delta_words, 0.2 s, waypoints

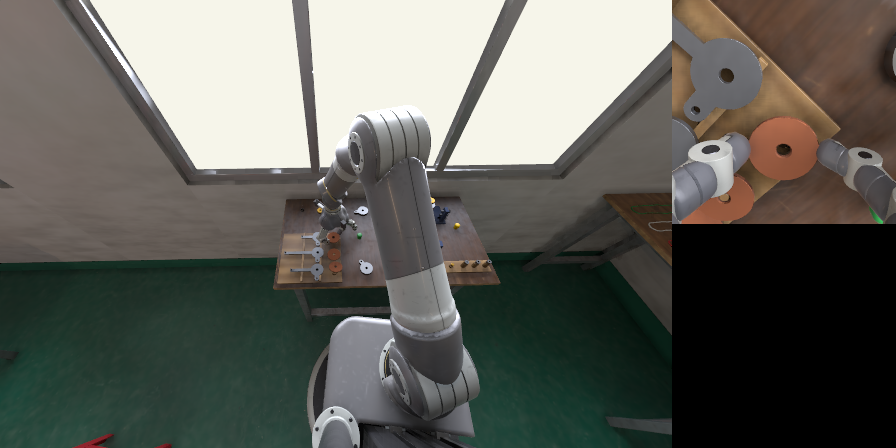R -10 793 521, 0 100 0, 73 0 68, 48, tips 0 -37 176, 30 109 170, 0 35 178, -30 98 175. Base. Camera 1595, 0 81 59, 100 0 0

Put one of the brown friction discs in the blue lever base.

R up 1 tipaway 0 close 15t500507499i500498501m500490498r500498500 B500500500
